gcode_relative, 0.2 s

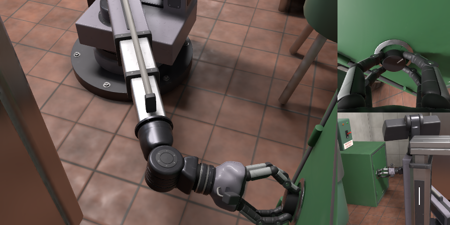R 612 618 310, -16 97 -16, 70 0 -71, 38, tips 19 -26 147, 18 28 147, -18 27 147, -18 -26 147. Camera 1001 516 950, -62 -22 -75, -34 94 0

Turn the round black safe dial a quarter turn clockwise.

G91 G1 X0.4 Y-2.4 Z0.4 A0.0 B0.0 C0.0 S40.5
M100 (thumb) 0.2 -1.1 0.0
M100 (index) 0.0 1.5 0.4
M100 (middle) 0.0 1.4 0.6
M100 (ring) 0.0 -1.7 0.5
